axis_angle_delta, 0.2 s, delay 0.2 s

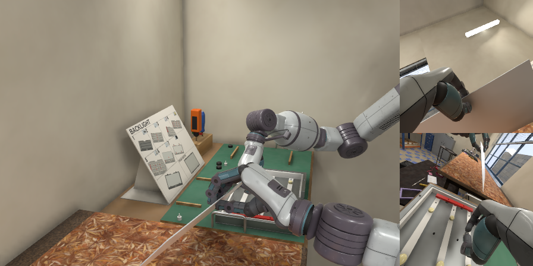R 635 54 55, 1 0 -100, 25 97 1, 0, tips 24 43 133, 27 71 136, 9 55 79. L 622 520 252, 84 -22 -50, -48 12 -87, 0, tips 22 -46 152, 30 -62 153, 5 -63 153. Base. Camera 444 1195 599, 30 -91 -28, -95 -31 -1

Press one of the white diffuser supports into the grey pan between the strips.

right position: -0.7 -0.3 -0.8; rotation: 0.07 0.50 -0.87 0.9; gripper: 0.0; thumb: 0.1 0.6 -0.2; index: 0.1 -0.6 -0.3; middle: 0.0 0.0 0.0
left position: 0.1 0.0 0.0; rotation: -0.04 -0.87 0.49 0.1; thumb: 0.4 -2.3 -0.9; index: -0.1 2.1 -1.1; middle: 0.1 0.9 -0.5
base: 0.0 0.0 0.0
